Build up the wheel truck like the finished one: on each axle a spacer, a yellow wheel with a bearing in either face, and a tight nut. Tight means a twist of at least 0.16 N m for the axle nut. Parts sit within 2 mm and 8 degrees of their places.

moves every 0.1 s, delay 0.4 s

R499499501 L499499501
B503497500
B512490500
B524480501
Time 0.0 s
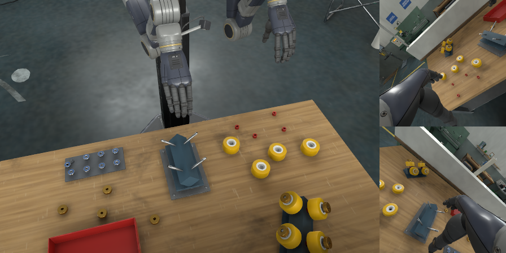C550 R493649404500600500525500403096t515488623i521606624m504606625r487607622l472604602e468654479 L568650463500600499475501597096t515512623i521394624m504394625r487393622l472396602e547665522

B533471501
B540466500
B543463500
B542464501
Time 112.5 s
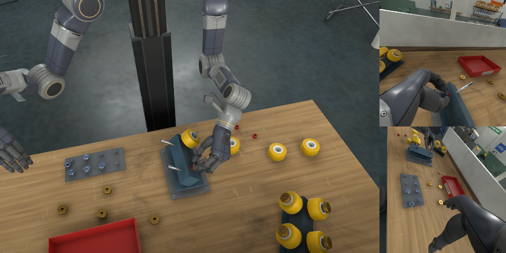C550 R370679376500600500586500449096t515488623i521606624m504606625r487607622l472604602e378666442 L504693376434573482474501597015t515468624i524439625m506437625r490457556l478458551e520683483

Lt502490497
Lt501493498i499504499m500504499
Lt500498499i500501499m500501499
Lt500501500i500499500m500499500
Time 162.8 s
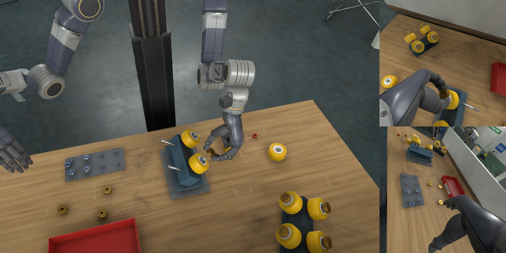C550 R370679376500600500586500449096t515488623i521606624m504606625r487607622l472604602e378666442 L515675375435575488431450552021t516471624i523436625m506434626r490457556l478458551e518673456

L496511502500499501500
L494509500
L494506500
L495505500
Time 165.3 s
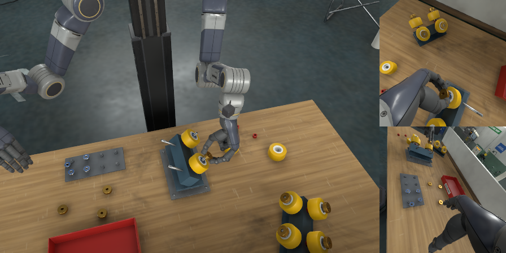C550 R370679376500600500586500449096t515488623i521606624m504606625r487607622l472604602e378666442 L513684378433573483428444541021t515471624i523437625m506434626r490457556l478458551e516676462

hold
hold
hold
hold
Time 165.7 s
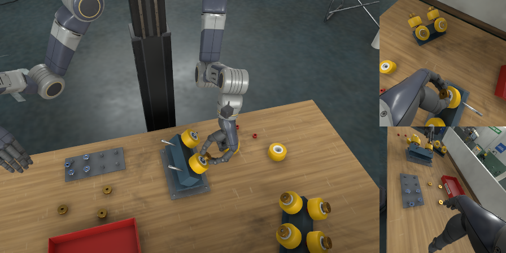C550 R370679376500600500586500449096t515488623i521606624m504606625r487607622l472604602e378666442 L512684378433573483428444541021t515471624i523437625m506434626r490457556l478458551e516676462

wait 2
L501500501
L500500500
L500501500
L499500501
L500501501
L500501501
hold
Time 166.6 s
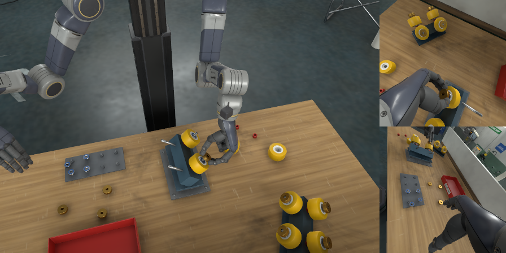C550 R370679376500600500586500449096t515488623i521606624m504606625r487607622l472604602e378666442 L512685377433573483428444541021t515471624i523437625m506434625r490457556l478458551e516676462

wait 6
L500500501497503499500
L500500501493507498500
L500500501487513497500
L500500502482518495500
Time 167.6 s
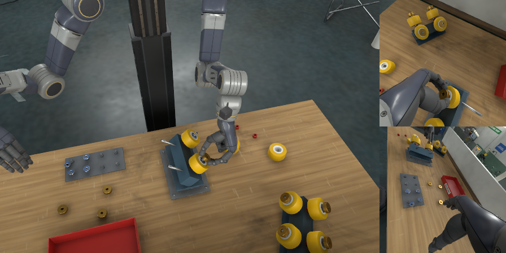C550 R370679376500600500586500449096t515488623i521606624m504606625r487607622l472604602e378666442 L512685377433573483428444541021t515471624i523437625m506434625r490457556l478458551e516676462

L500500502478522494500
L500500502476524494500
L500500502475524494500
L501500501475525494500
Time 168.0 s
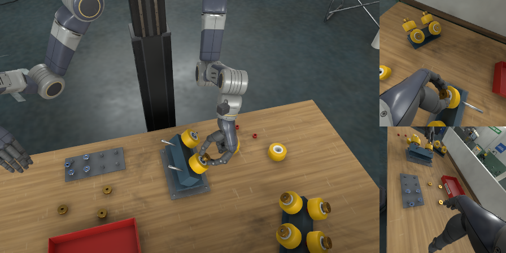C550 R370679376500600500586500449096t515488623i521606624m504606625r487607622l472604602e378666442 L512685377434573482432451554021t515471624i523437625m506434625r490457556l478458551e517678466

L501500501475525494500
L501501502475525494500
L501501502475525494500
L501501502475525494500
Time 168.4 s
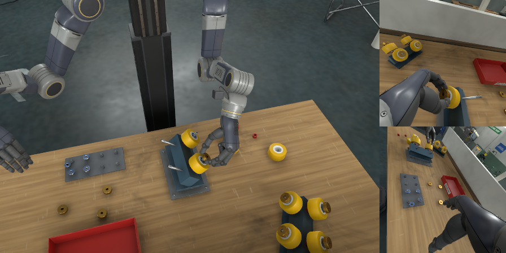C550 R370679376500600500586500449096t515488623i521606624m504606625r487607622l472604602e378666442 L512685378434572480458486590021t515471624i523437625m506434625r490457556l478458551e519682479

L502501502475525494500
L502501501475525494500
L501501501475525494500
L501501501475525494500
